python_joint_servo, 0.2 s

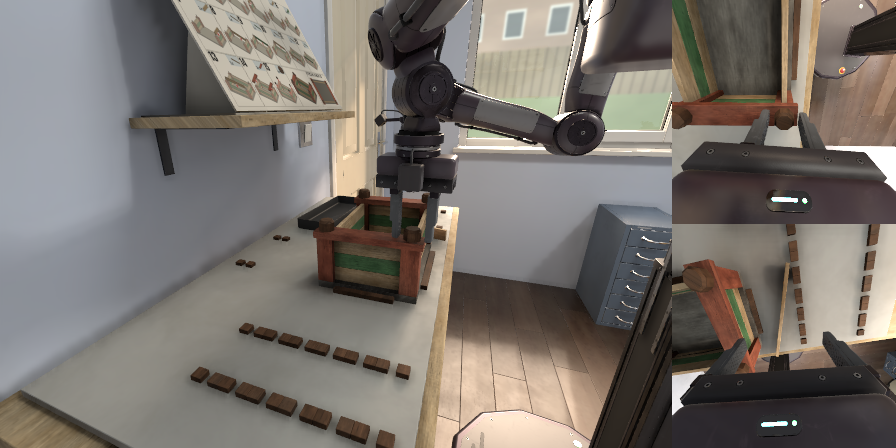R joints 3 -8 -14 105 -20 -111 33, 437 -80 153, 0 0 -100, 0 -100 0, 110. L joints 60 62 -84 119 -78 -22 54, 355 233 137, 0 -1 -100, -100 -1 0, 41. Torso joints 943. Camera 251 702 323, 43 -83 -34, -89 -45 -3
right.servo_j([0.055, -0.138, -0.243, 1.827, -0.350, -1.933, 0.580])
right.gripper.move(0.110)
left.servo_j([1.051, 1.074, -1.462, 2.070, -1.353, -0.379, 0.945])
left.gripper.move(0.041)
torso.move(0.943)

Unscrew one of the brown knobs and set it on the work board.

left.servo_j([1.060, 1.072, -1.471, 2.067, -1.353, -0.371, 0.677])
